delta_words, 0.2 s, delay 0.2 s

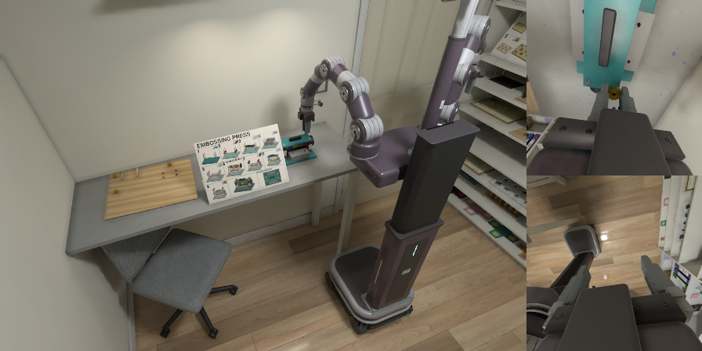R 938 765 1476, 0 100 0, 94 0 34, 94. L 187 962 1512, 0 100 0, -33 0 94, 22. Base. Camera 1094, -3 65 76, 100 5 0

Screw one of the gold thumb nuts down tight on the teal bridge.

R right 0 L left 1 down 3 tipaway 0 close 22 B500500500
